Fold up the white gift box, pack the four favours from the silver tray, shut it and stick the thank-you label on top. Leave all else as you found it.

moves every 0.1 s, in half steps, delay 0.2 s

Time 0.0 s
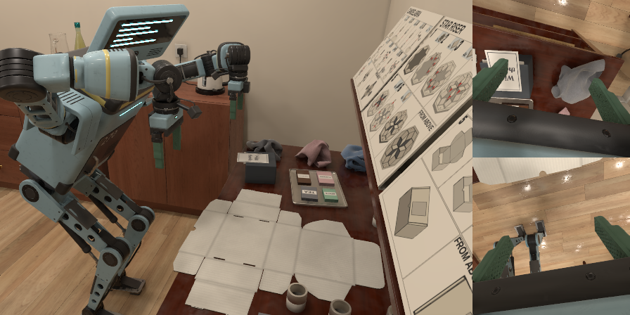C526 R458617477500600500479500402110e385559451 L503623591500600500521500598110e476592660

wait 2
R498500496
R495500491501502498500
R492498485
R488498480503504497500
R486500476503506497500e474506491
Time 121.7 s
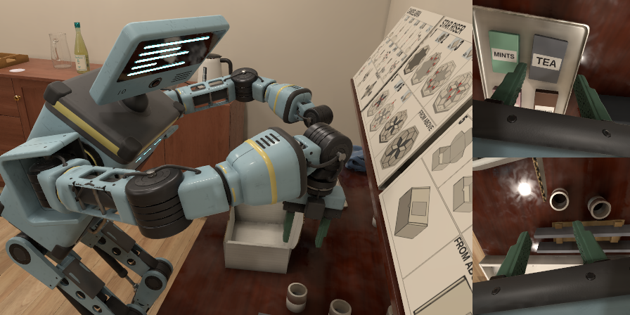C526 R538629407490600501599510491056e472591383 L566657528500600500401500514064e509592579

hold
hold
L500508500
L500518503
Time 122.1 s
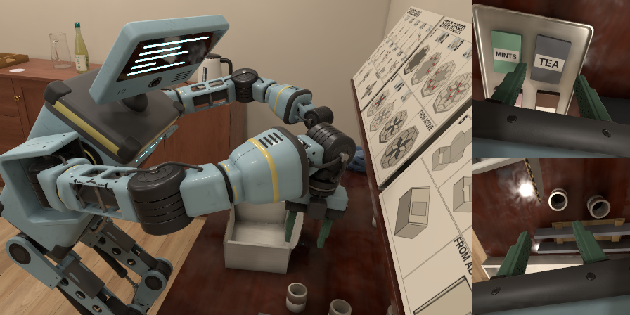C526 R539629407490600501599510489056e472590384 L567658528500600500401500513064e510592579

L503526503500498500500
L503530503
L504530501
L504528501500498500500
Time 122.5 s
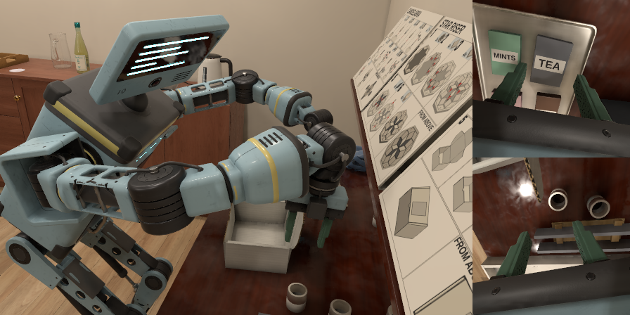C526 R539629407490600501599510490056e472590384 L567660528501600500401500513064e510594579

L502526501
L499524502
L498520499
L500518500e503504497
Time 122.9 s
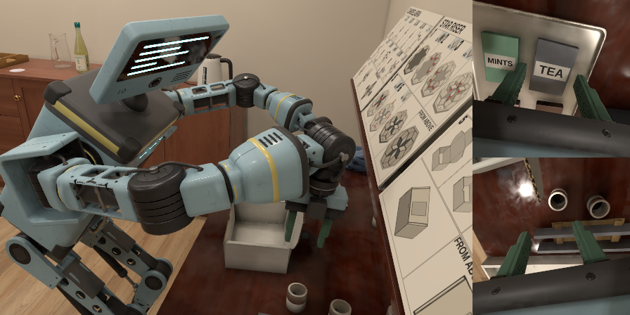C526 R539629407490600501599510490056e472590384 L568667529500600500401500511064e511597578

L500516500
L500514500
hold
hold
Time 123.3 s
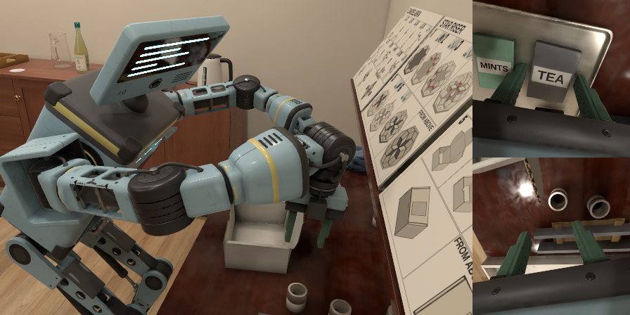C526 R539629407490600501599510490056e472591384 L568671529500600500401500511064e511598578

hold
L500500500500500500496
hold
L500500500500500500496
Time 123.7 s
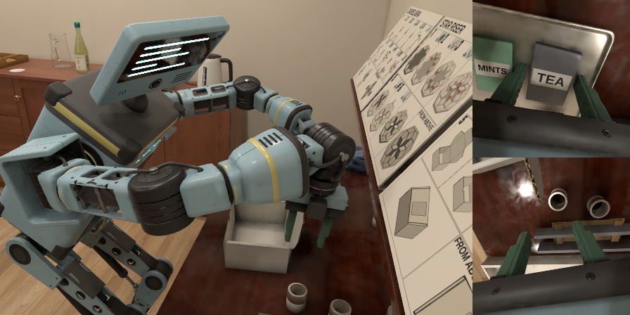C526 R539629407490600501599510490056e472591384 L568672529500600500401500511064e511599578

hold
L500500500500500500496
hold
L500500500500500500496
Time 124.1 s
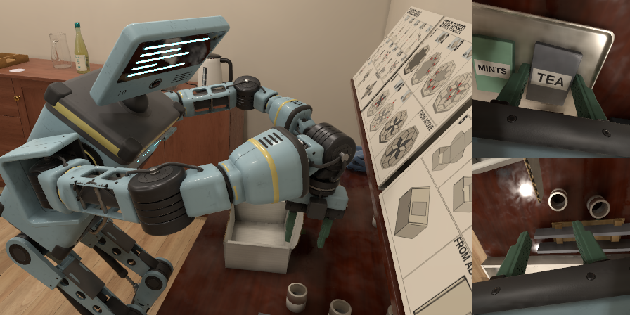C526 R539629407490600501599510490056e472591384 L568672529500600500401500511055e511599578

hold
L500500500500500500496
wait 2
L502492501
L502482501
L500476500
L497474500
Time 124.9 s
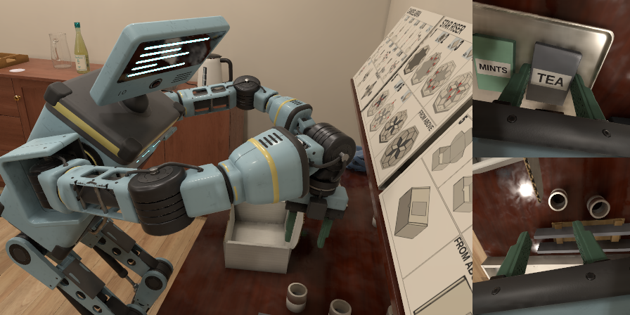C526 R539629407490600501599510490056e472591384 L568671529500600500401500511054e511599578

L496472499500502500500
L493468499500504500500
L487464497499508502500
L480458496499512502500
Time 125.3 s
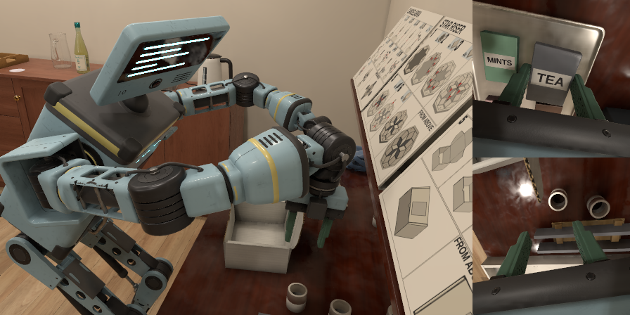C526 R539629407490600501599510490056e472591384 L567666529501600500401501512054e510596579

L475454495500514500500e488468511
L471450494502518501500
L467450493502520501500
L462454492500522500500
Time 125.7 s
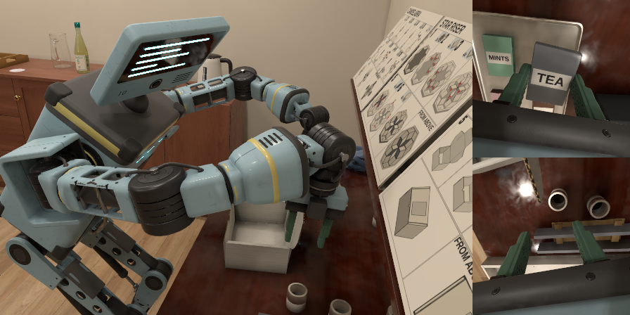C526 R539629407490600501599510490056e472591384 L563656528501600500402501521054e508591581

L457466493500526500500
L452476489500528500500
L448486488502530501500
L443490487500532503500
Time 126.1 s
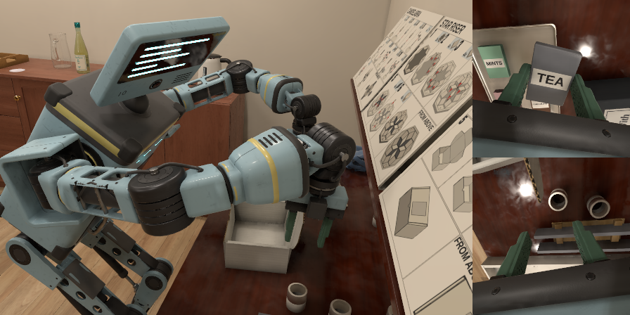C526 R539629407490600501599510490056e473591384 L554647526501600500408501539054e505586585

L442492485499532502500
L442494482500534500500
L440496478500536500500e494490508
L441496474499536502500
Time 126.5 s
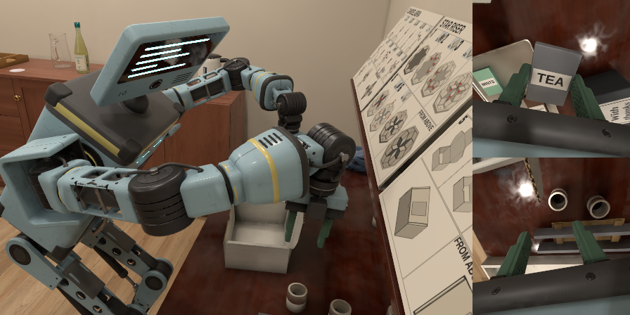C526 R539629407490600501599510490056e473591384 L542645523500600500419500559054e503585589

L452496467499536502500
L460502461502536501500
L470504454500538500500
L478506448500538500500e515496460
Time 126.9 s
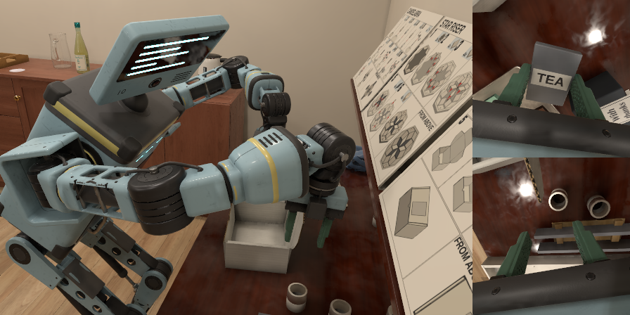C526 R538629407490600501599510490056e472591384 L531645517500600500438500579054e502583589

L481506445499538502500
L479502444500538500500
L481500442500538500500
L481502442500538500500
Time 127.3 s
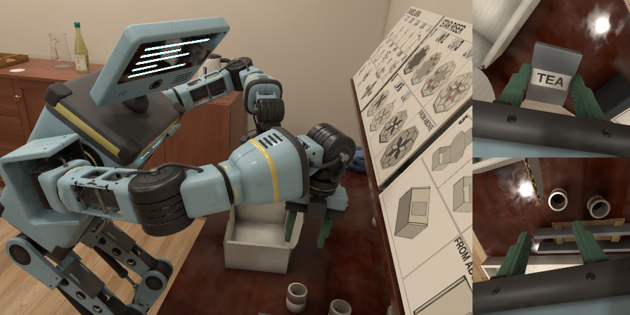C526 R539629407490600501599510490056e473591384 L526646505500600500463500593054e506583581

L482502438500534500500e514496446
L484504432500530500500
L490506424500524500500
L496508418497518500500
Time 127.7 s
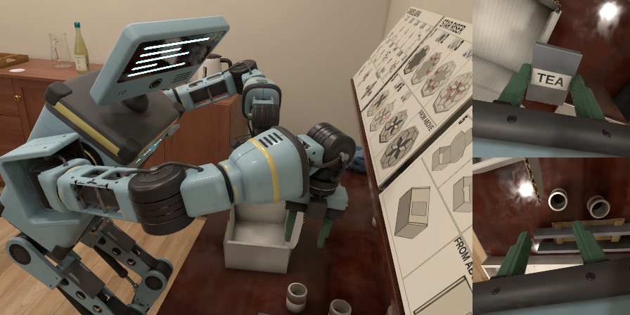C526 R539628407490600501599510490056e472591384 L522646492500600500489500599054e509583570

L497508414497514500500e505504419
L497508414500512500500
L496508418500512500500
L497510422498510499500
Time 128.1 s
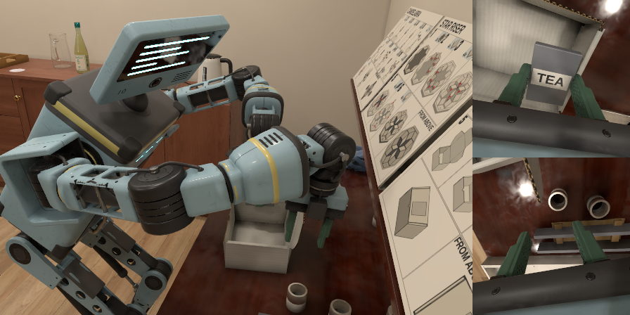C526 R539629407490600501599510490056e472590384 L520647477499600500501500600054e511584553

L500522432498508499500
L502536444498506499500
L502546460
L502550473
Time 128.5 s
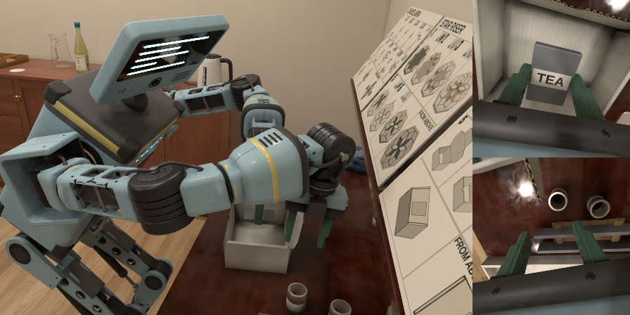C526 R539629407490600501599510490056e472590384 L520651459499600500510500600054e511587536

L501550480
L503548484500500500500
L502542488
L501536496e499510492
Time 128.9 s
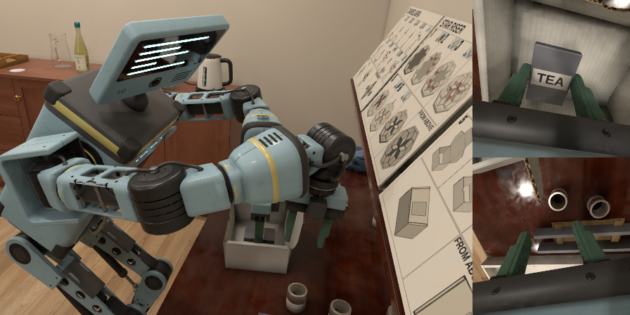C526 R539629407490600501599510490056e472590384 L520661453500600500510500599054e511594529

L500530500
L499524502
L498518499
L497516500
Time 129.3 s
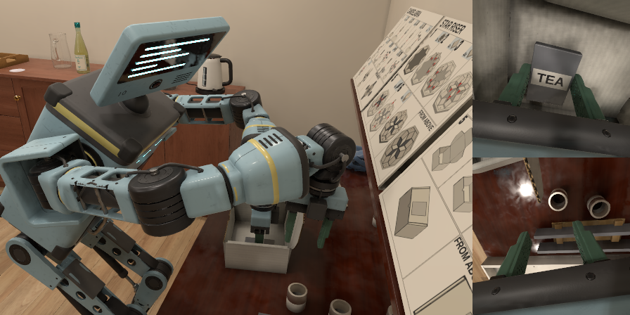C526 R539629407490600501599510490056e473591384 L520669452500600500510500599054e511597527

L500514500
L502510501
L500506500
hold
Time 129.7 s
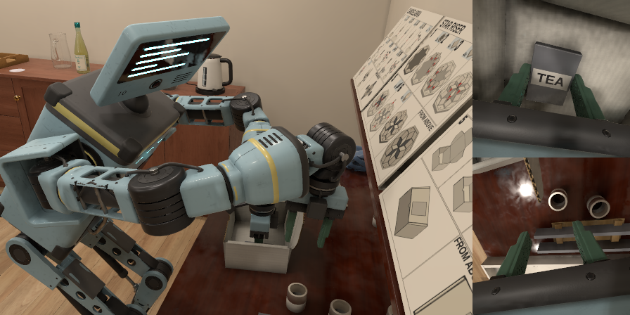C526 R539629407490600501599510490056e472591384 L520673452500600500510500599054e511599527

hold
L500506500500500500514
L500506500500500500506
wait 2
L500494500
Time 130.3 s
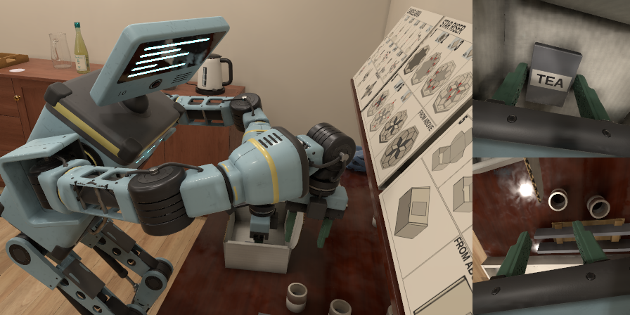C526 R539629407490600501599510490056e473591384 L520673452500600500510500599060e511600526

L498484499
L498474499
L499470502
L500468503
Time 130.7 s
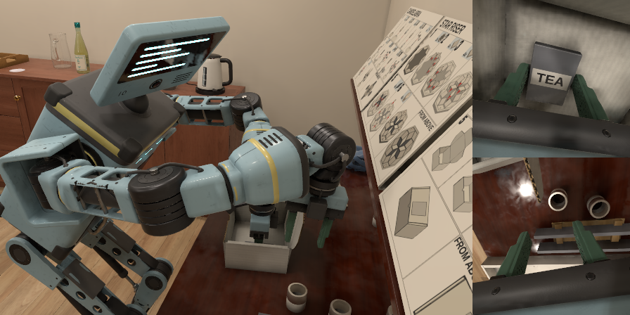C526 R539629407490600501599510490056e473591384 L520672452500600500510500599060e511599527

L502464504
L501456508
L501450514
L500450518
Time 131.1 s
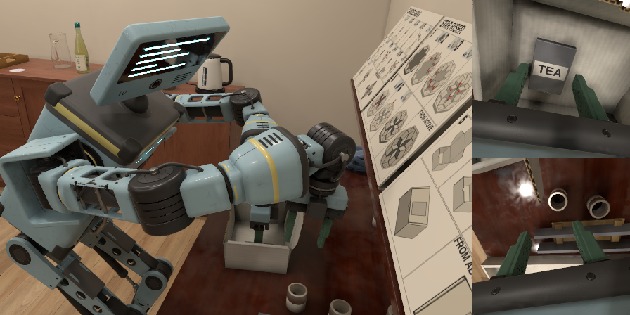C526 R539629407490600501599510490056e472591384 L520666452500600500510500599060e510595528

L501448524
L501452533500498500500
L501462545500496500500
L502472557500492500500
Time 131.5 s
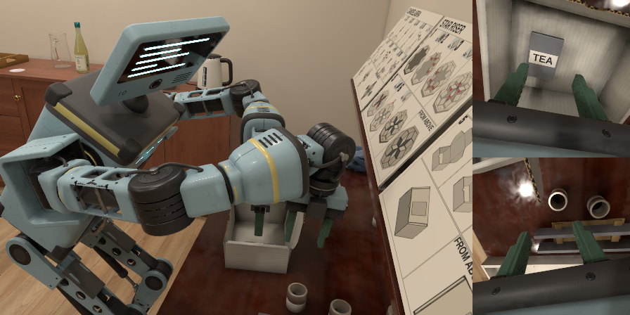C526 R539629407490600501599510490056e472591384 L520654456500600499510501599060e510590533

L503484568502490501500e503478565
L504492576502490501500
L504494582500488500500
L505496588500486500500
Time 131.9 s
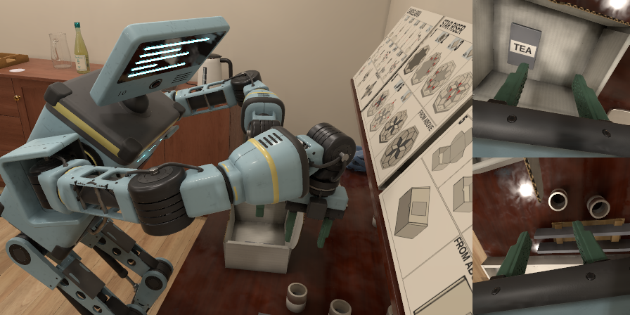C526 R539629407490600501599510490056e472591384 L521647468500600500505500600060e511585545

L505496588500486500500
L507496582502482501500e488494573
L512496573502476501500
L514494564502470501500
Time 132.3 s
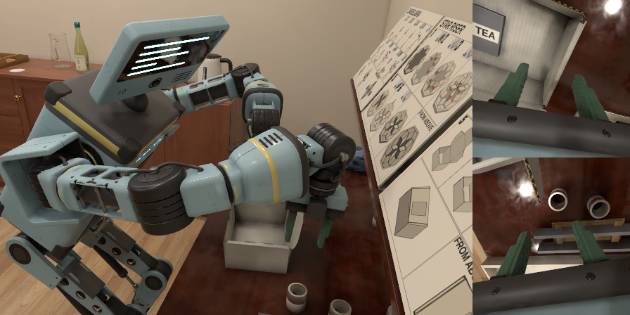C526 R539629407490600501599510490056e472590384 L522646486500600499496501600060e511584563

L515494560500466500500
R492504501 L516496555500462500500
R476512504503500497500 L518498554502460501500e483494543
R465516505504500495500 L519498555502460501500
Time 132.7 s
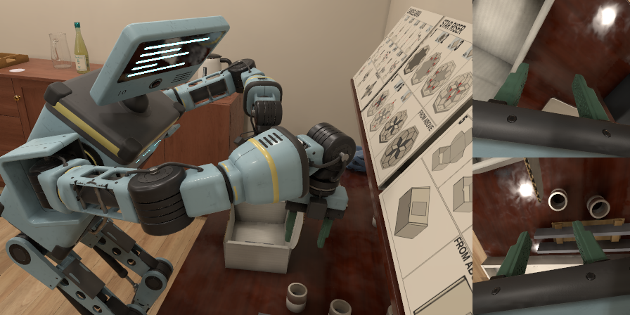C526 R539629407490600501599510490056e472591384 L524645501500600499474501597060e508583576

R461516504504500495500 L521498556501460498500
R461516506504500495500e468506460 L532498553501460498500
R459522505504502495500 L548500545500460500500
R458526509502502494500 L567502532500462500500
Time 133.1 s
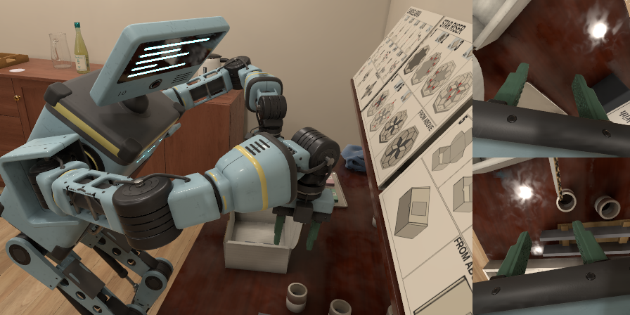C526 R532631408493600503599507490056e467593376 L528645513500600500447500585060e504583586

R458530519501500496500 L583508522502462501500
R460528532498500496500 L592508517500462500500
R466530544495500496500 L590510518500462500500
R471528554494500498500 L587508518501462498500
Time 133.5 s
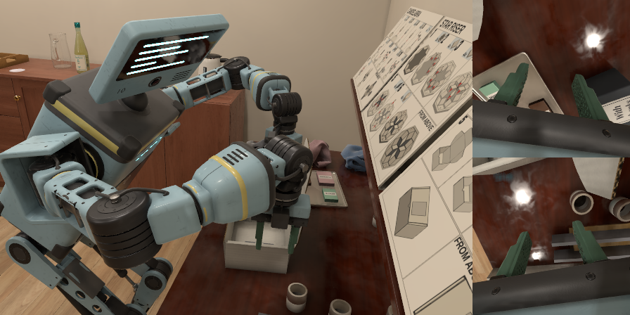C526 R523637411498600504599503489056e460595368 L542645521500600500425500566060e504584587

R476528560496498499500e516496516 L587508515501464498500
R489528563 L585514514500466497500e520514454
R502524567498500499500 L579522511498468499500
R508522559 L572530508500470497500
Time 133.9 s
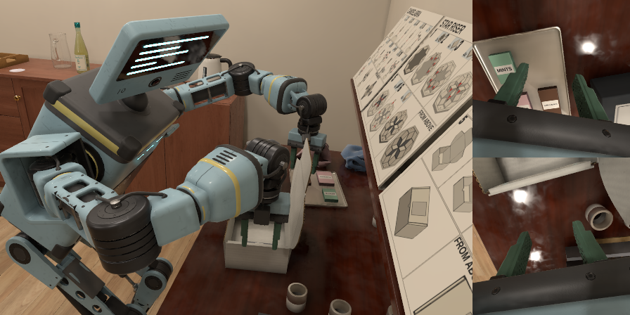C526 R517643422500600501599500490056e461597369 L561647525499600500409499542060e508588580

R508526546 L563542506501472498500
R507526529 L556546502501474498500
R502526517 L544548500500480500500
R501520508 L533546501498486499500
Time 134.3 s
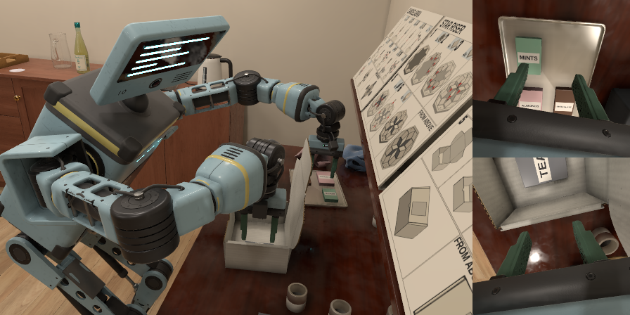C526 R517648433500600500599499490056e468598375 L575652527500600500403500522060e512593569

R502514501 L520540501500490497500
R500510500 L510536501
R498512499 L503532500
R500512500 L503526500500500500500
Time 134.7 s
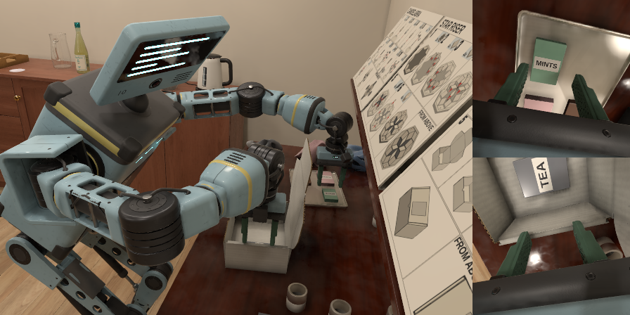C526 R518653436500600500599500489056e469600376 L584663528500600500400500508060e515601562

R500514500 L500520500
L498518499
R501514498 L500518500
L503514500
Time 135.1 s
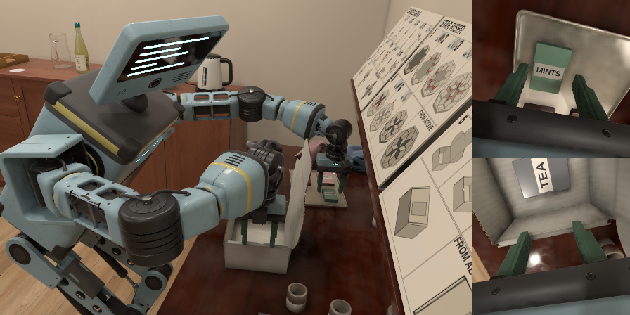C526 R518654436501600500599499490056e469601376 L584669528500600500400500507060e515604561

L503512500
L503510500
hold
L501502498
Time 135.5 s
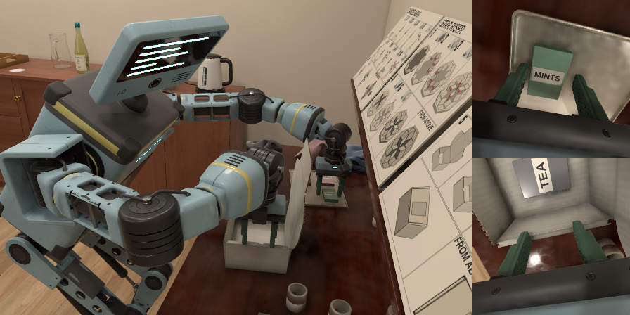C526 R518654436500600500599500490056e469601376 L584672528500600500400500507060e515606561

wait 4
L503502500
hold
hold
hold
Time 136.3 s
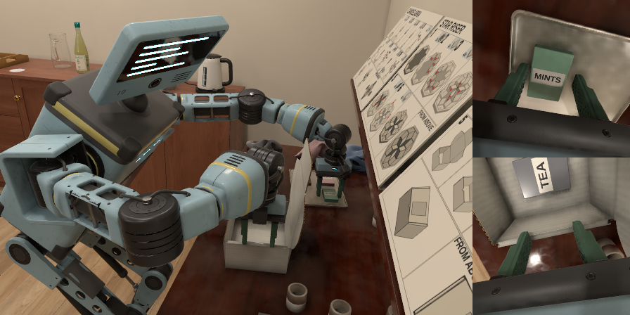C526 R518654436500600500599500490056e469601376 L584672528500600500400500507060e515606560

L501502498500500500496
hold
hold
L500502500500500500496
hold
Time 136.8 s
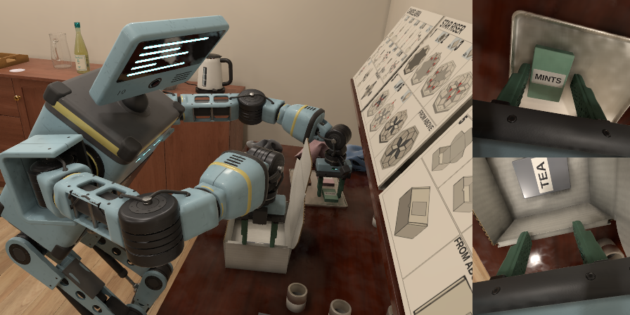C526 R518654436500600500599500490056e469601376 L584673527500600500400500507056e515606560

L502500501500500500496
hold
L503502500500500500496
L501502498
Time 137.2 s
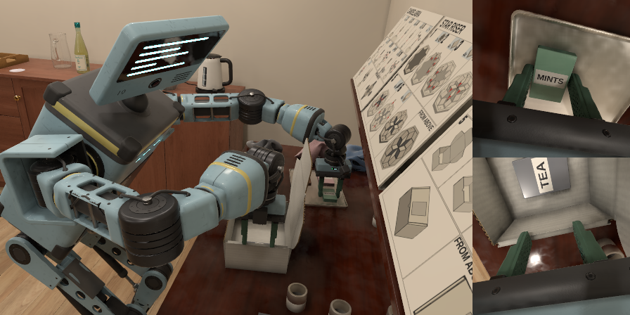C526 R518654436500600500599500490056e469601376 L584673528500600500400500507048e515606561

L501502498502500501496
hold
L501502498500500500496
hold
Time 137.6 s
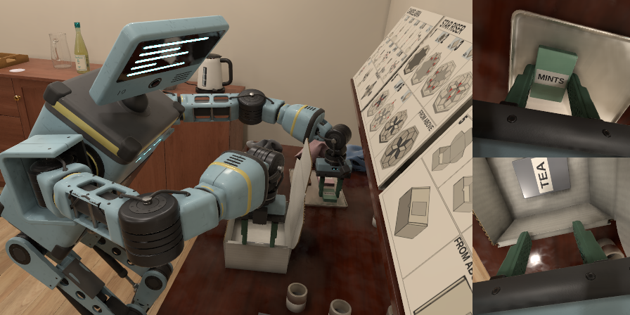C526 R518654436500600500599500490056e469601376 L584672528500600500400500507044e515606560

hold
R501506498 L502492501
R500498497 L503482500
R500488497 L501474498
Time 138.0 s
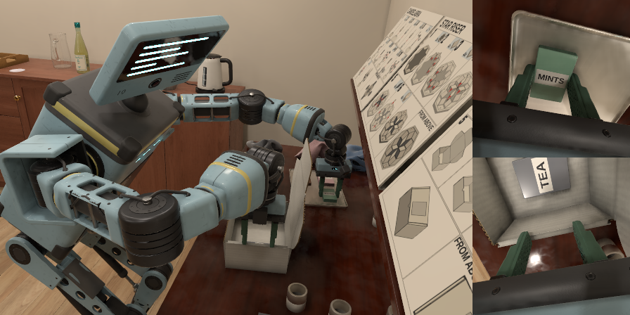C526 R518654436500600500599500490056e469601376 L584672528500600500400500507044e515606560

R501478496 L500474497
R499474489e492482494 L497472500500502500500
R495474478 L494472501500504500500e496478507
R492474460 L486466498500508500500
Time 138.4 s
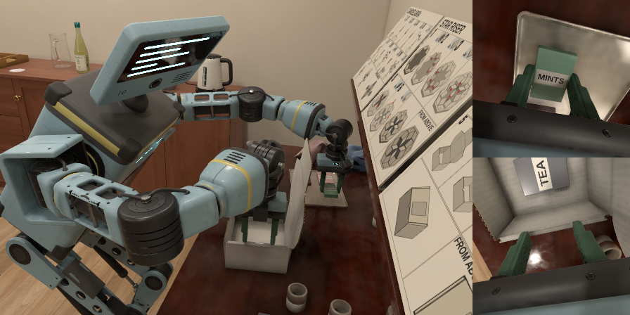C526 R518651435500600500599500490056e469600376 L584667527500600500400500507044e515604561

R494474445 L477458496500512500500
R499476436502500501500 L469458497499516502500
R507472435503500503500 L464450496499518502500
R516470440505500504500 L456450497500522500500
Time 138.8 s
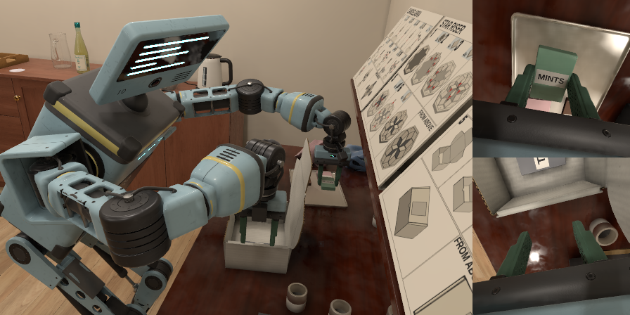C526 R517645426500600500599500490056e464597372 L581660527500600500401500515044e514598564

R526468444505500504500 L450452495500524500500
R533466452505500504500 L443464494502526501500
R536468463 L438476490500528503500
R542470475499500504500 L428484489499530502500e479476540
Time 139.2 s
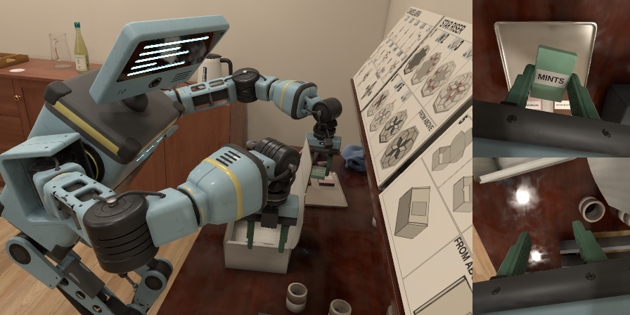C526 R520639415498600503599502490056e460596368 L572650526501600500404501529044e511591573

R546474486498500506500e533482538 L421488489499530502500
R545478493496500507500 L417492488502532501500
R545480493496500505500 L415492483502534501500
R540482492496500505500 L413494482499536502500
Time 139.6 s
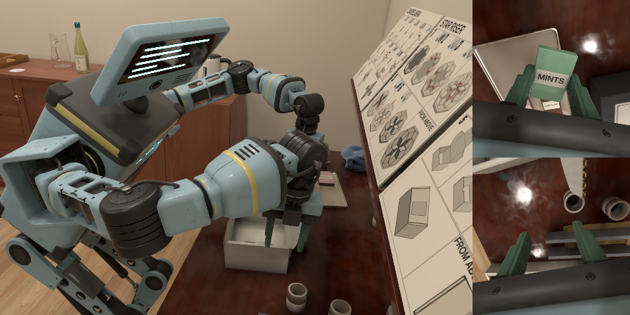C526 R530632408494600504599507490056e464594373 L555646523500600500414500551044e506586582

R533484491496500505500 L415498481499536502500
R518490497 L427498475499536502500e492488509
L437498466499536502500
R501500498 L453500456502538501500
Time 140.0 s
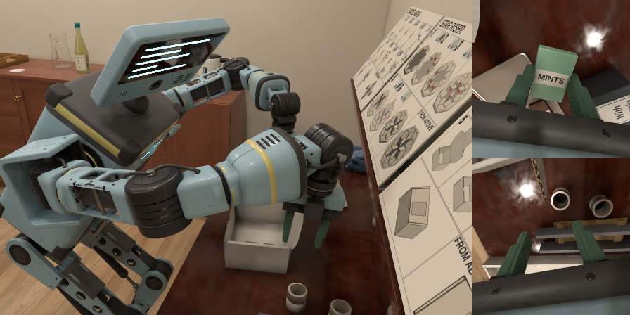C526 R537629407490599502599510490056e471591382 L539645520501600500428500570044e503584588

L467504449502538501500
L478502445500538500500
L481504448500538500500
L480504446499538502500
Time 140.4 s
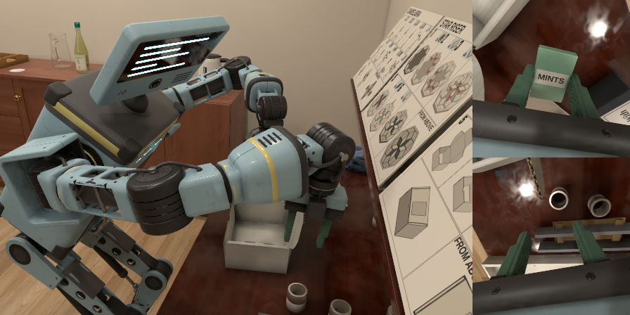C526 R538628407490599501599510489056e472590383 L528645511500600500450500587044e504583584

L478504445499538502500e513496453
L481502442498536499500
L484502437498532499500
L489504429500526500500
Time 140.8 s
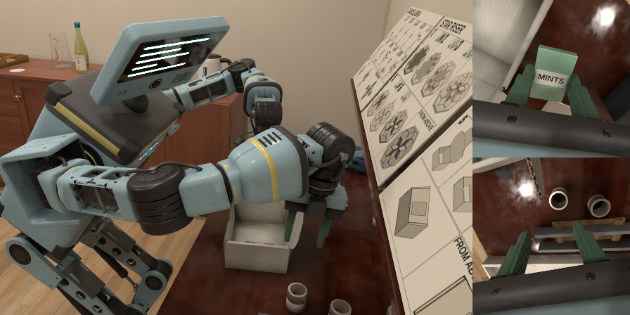C526 R538628407490599501599510490056e472590383 L523646498500600500480500598044e508583575

L491508420500520500500
L497510414500516500500
L501510415498514499500e505506416
L499506413498512499500
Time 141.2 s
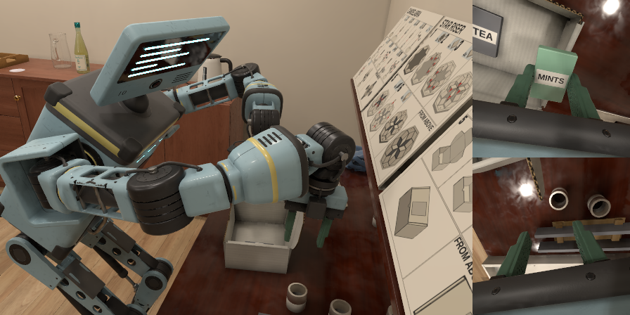C526 R538628407490599501599510490056e472590383 L521647482500600500498500600044e511583560

L497504414498512499500
L494514422500510500500
L498524433500506500500
L501536449498504499500
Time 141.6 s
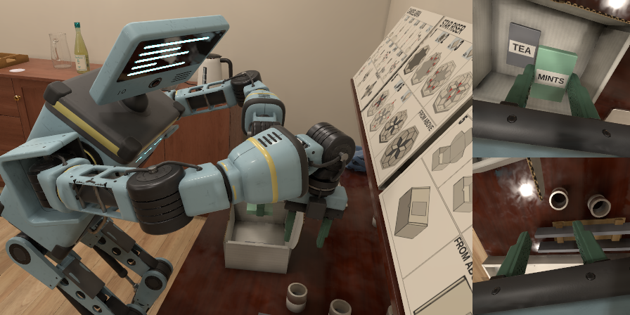C526 R538628407490599501599510490056e472590383 L521649464500600500508500600044e511586542

L501544462
L501546474
L500544484e498518480
L499540492
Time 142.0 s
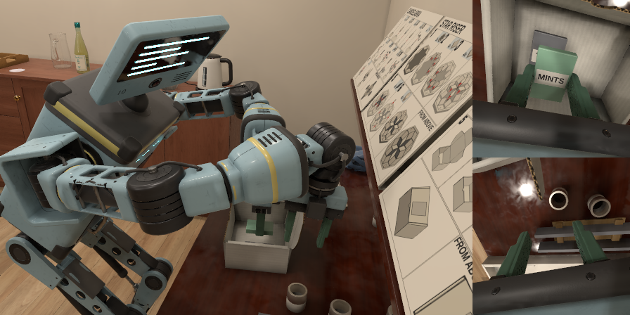C526 R538628407490599501599510490056e472590383 L521657453500600500510500599044e510591530

L498534493
L500528497
L500526503
L500520503
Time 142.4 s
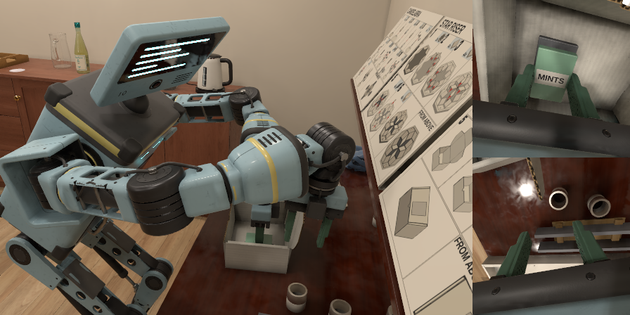C526 R538628407490600501599510490056e472590383 L520665451500600500510500599044e510595527

L500516503
L502514501
L500512500
L500506500
